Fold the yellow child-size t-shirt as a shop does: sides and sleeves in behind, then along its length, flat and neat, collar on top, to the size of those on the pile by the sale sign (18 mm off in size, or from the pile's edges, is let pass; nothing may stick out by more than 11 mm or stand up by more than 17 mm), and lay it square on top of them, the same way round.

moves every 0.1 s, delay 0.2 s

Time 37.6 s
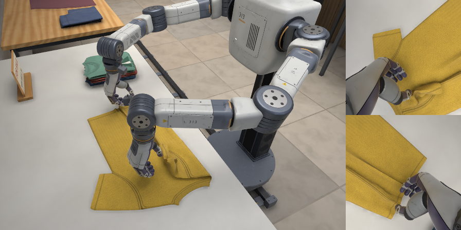C542 R452657444550582528429557459032t515523624i521570625m504570626r487570622l472572609e479604516 L482657367550582528571443540032t515477624i521430625m504430625r488429622l473427610e558605366

R502498500499500503500t500505500i500496500m500494499r500494500l500495500 L504499502498500502500t500495500i500505500m500505500r500505500l500504500
R504497500497500506500t500509500 L508496505497500505500i500509500
R507495501495500508500t500504500i500496500m500494500r500494500l500495500 L512494507496500508500i500504500m500505500r500505500l500505500
R509495501495500509500t500503500i500496500m500496500r500496500l500495500 L513493509495500510500t500496500i500504500m500505500r500505500l500505500
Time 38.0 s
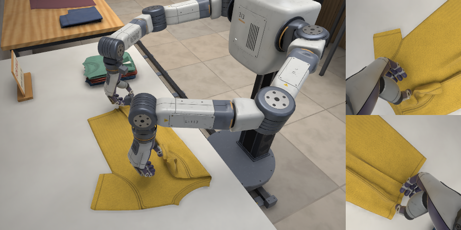C542 R452656444546584527427554458024t515527624i521567625m504566625r487566622l472569609e478604519 L484656368547584526573446542025t515473624i521434625m504433626r488433622l472430610e562605364

R510495501494500511500t500503500i500496500m500497500e496496521 L515493511494500511500t500496500i500502500l500505500
R511496502493500512500t500499500i500501500m501500500 L516493512493500512500t500501500i500499500m500501500
R512496503492500514500t501510497i500496499m501497499 L518495512492500514500t500495498i500503499m500502499
R513497503492500514500t499500500i500499500m501500500 L519497514492500515500t499500500i500499500m500501500
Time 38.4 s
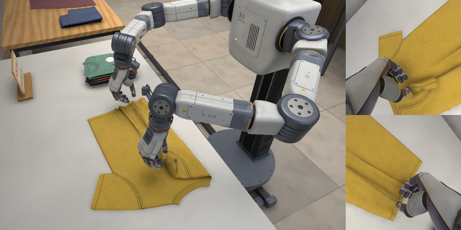C542 R456655444532593519419537454017t515531624i521563625m504562625r487562622l472564609e477603528 L489654371533593518581462546017t515469624i521437625m504438626r488438622l472436610e575606357

R515499503492500514500t501510497i500494499m500497499 L520499515492500514500t500492498i500504499m500503499
R516501503491500514500t502518494i499490497m500495498 L520501515492500514500t501486496i500507498m500504498
R517504504491500514500t503524490i499488495m500493497 L521504516492500514500t502481494i500510497m500505498
R517506505492500514500t499491503i500504501m500502501 L521507516493500514500t502487495
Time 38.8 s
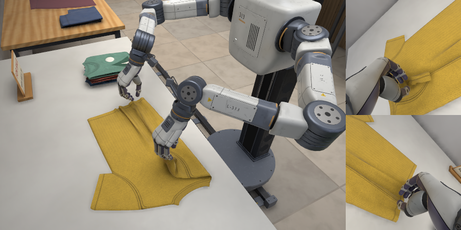C542 R460654445514599509414517451008t516537622i521560624m505560624r487562622l472564609e476604535 L496653376515599508586483549011t515465623i521439624m504440625r488438622l472436610e585607353

R516507504493500514500i501505502 L518509514493500514500t499512504i500495502m500496502
R513508503492500514500 L514511510492500514500e521504498
R508511502494500511500 L508513506494500511500i500495502e514506500
R504513502496500507500 L504514503496500507500e508507501
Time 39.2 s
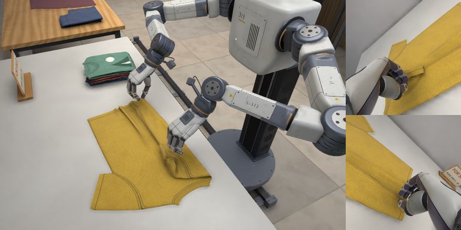C542 R467657446491599495414490451012t515534624i521561625m504561625r487562622l472564609e478609543 L503656382491599495586511549008t515463623i521441625m504440625r488438622l472436610e599610351

R501515501497500505500 L502515501497500505500
R501516501497500504500 L501515501497501505500
R501514501498500503500e502507501 L501514501
R501511501499500502500e501504500 L501511500499500502500
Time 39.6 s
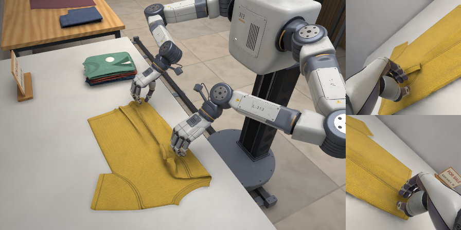C542 R467663446482598490415479452014t515532624i521561625m504561625r487562622l472564609e479614545 L504662383482598489585521548014t515468624i521439625m504439625r488438622l472436610e602613351

R500508500 L500508500
R500507500 L500507500
R500504500 L500505500
R500503500 L500504500
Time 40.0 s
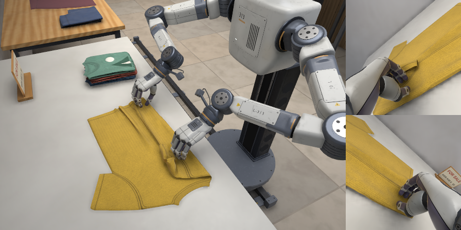C542 R468666447480597489415477452014t515532624i521561625m504561625r487562622l472564609e479616545 L504666383480597489585523548014t515468624i521439625m504439625r488438622l472436610e603615352

hold
hold
hold
R499502499501500498500t499485500i500513500m500513500r500513500l500512500 L498502499501500498500t500514500i500488500m500488500r500489500l500488500
R498502499502500496500t499469499i500525500m500522500r500520500l500523501 L497501498502500496500t500529499i500476500m500478500r500478500l499479500
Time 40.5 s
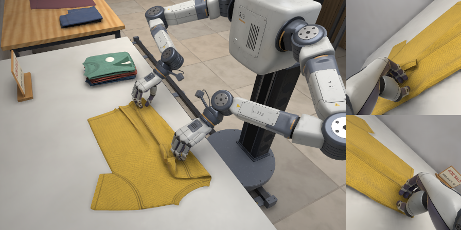C542 R468667447480597489415477452013t515533624i521561625m504561625r487562622l472564609e479616545 L504667383480597489585523548014t515467624i521439625m504439625r488438622l472436610e603615352

R498501499503500495500t500452497i500534500m500528501r501528500l498530498 L497501498503500495500t501546497i500466500m500473501r500469500l497470497
R499502500503500496500t501446492i500533499m500530501r500532500l499526494 L498502498503500495500t502551493i500467499m500470501r500467500l499475495
R501504501502500496500t502455488m500525500r500524499l501516493 L499504498502500496500t502544489m500475499l501483494
R502505501502500497500r500515499l502509495 L498505498502500497500t502528489r500487499l502490495
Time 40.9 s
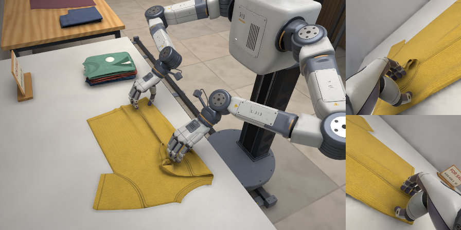C542 R467666446484598491414482451057t515511624i521585626m504582625r487581622l471587610e479615545 L504666383484598491586519548057t515488624i521416626m504418626r488417622l471415610e602614352

R502502501502500498500t501489494l501505497 L498502499501500497500t501511493r500496499
R503500501501500498500t500499499 L499499499501500498500t500502499i500499500
R504499502t499505503 L499499500501500499500t499495502
R504500503501500499500t499514507 L499500500501500499500t498484508
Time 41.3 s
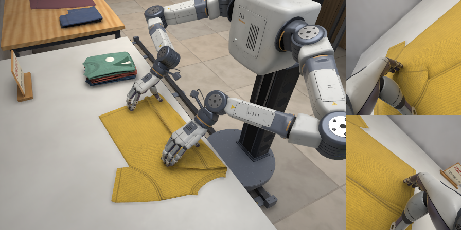C542 R468667447490599494414488451096t517470615i521604625m504606626r488607622l473601604e479614544 L503667382490599494587511549096t517532613i521395624m504394625r487393622l472396603e600614352

R503500502501500498500t499516508 L499500500501500498500t498485507
R503500502501500498500t499514506 L499500499t499488506
Rt499510504 Lt500491504
R502501501501500499500t499508503 L499501499500500499500t500493502
